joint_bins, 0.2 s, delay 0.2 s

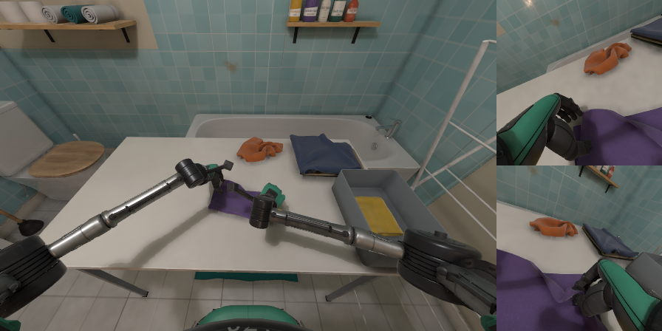R joints 43 29 -77 104 -2 -90 111, 472 -58 30, 25 10 -96, 82 -56 16, 0, tips 13 38 123, 21 50 125, 6 53 127, -13 47 121, -28 49 109. L joints 39 38 -56 99 25 -61 66, 532 107 48, 2 -24 -97, -99 -13 1, 47, tips 15 -16 124, 21 -78 126, 4 -78 125, -12 -79 122, -28 -80 109. Torso joints 314. Base. Head 0 41. Camera 109 0 573, 71 0 -70, 0 -100 0

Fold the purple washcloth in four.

128 128 128 128 128 128 128 0 128 128 128 128 128 128 128 128 128 128 128 128 128 128 128 127 141 137 135 147 137 120 123 128 128 128 128 128 128 128 128 128 128 128 128 128 128 128 128 128 128 128 128 128
